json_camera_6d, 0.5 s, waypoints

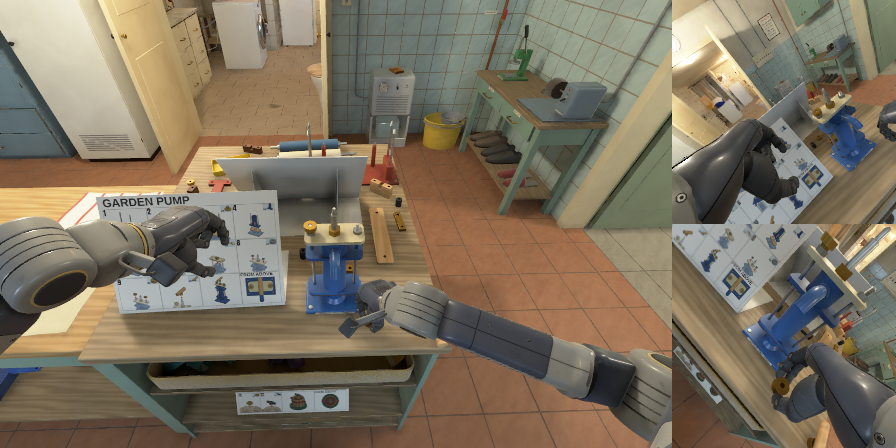R 74 206 670, 0 73 68, -32 -64 69, 20, tips 15 30 124, 24 65 125, 6 64 125, -10 43 56, -22 42 51. L -197 50 511, 18 52 84, -24 85 -48, 24, tips 15 -19 124, 15 -74 125, 7 -43 75, -10 -40 66, -22 -39 59. Base. Head 0 43. Camera 716, 0 -73 -68
{"right": {"position": [0.074, 0.206, 0.670], "rotation": [-0.947, 0.221, -0.232, -0.320, -0.645, 0.694], "gripper": 0.020, "thumb": [0.015, 0.030, 0.124], "index": [0.024, 0.065, 0.125], "middle": [0.006, 0.064, 0.125], "ring": [-0.010, 0.043, 0.056], "little": [-0.022, 0.042, 0.051]}, "left": {"position": [-0.197, 0.050, 0.511], "rotation": [0.955, 0.115, -0.274, -0.238, 0.847, -0.475], "gripper": 0.024, "thumb": [0.015, -0.019, 0.124], "index": [0.015, -0.074, 0.125], "middle": [0.007, -0.043, 0.075], "ring": [-0.010, -0.040, 0.066], "little": [-0.022, -0.039, 0.059]}, "base": [0.000, 0.000, 0.000], "head": [0.001, 0.750]}

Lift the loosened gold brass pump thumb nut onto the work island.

{"right": {"position": [0.046, 0.255, 0.730], "rotation": [-0.948, 0.218, -0.232, -0.319, -0.646, 0.694], "gripper": 0.005, "thumb": [0.017, 0.048, 0.118], "index": [0.022, 0.054, 0.121], "middle": [0.006, 0.055, 0.121], "ring": [-0.010, 0.043, 0.055], "little": [-0.021, 0.041, 0.051]}, "left": {"position": [-0.197, 0.050, 0.511], "rotation": [0.955, 0.115, -0.274, -0.238, 0.847, -0.475], "gripper": 0.024, "thumb": [0.015, -0.020, 0.124], "index": [0.015, -0.074, 0.125], "middle": [0.007, -0.043, 0.075], "ring": [-0.010, -0.040, 0.066], "little": [-0.021, -0.039, 0.060]}, "base": [0.000, 0.000, 0.000], "head": [0.001, 0.750]}
